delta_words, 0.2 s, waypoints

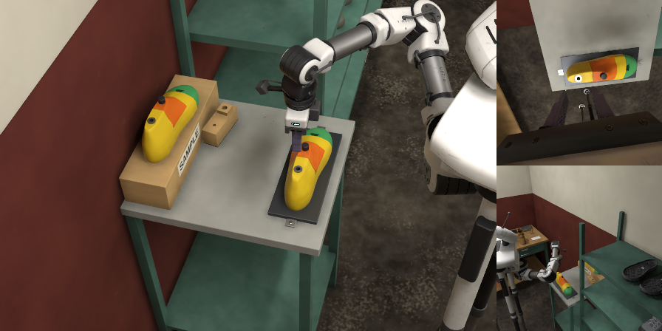R 52 1173 1129, -1 100 3, 18 -3 98, 43. Base. Camera 1402, -4 74 67, 100 5 0

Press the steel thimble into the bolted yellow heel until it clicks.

R left 1 up 5 tipaway 0 open 37 B500500500
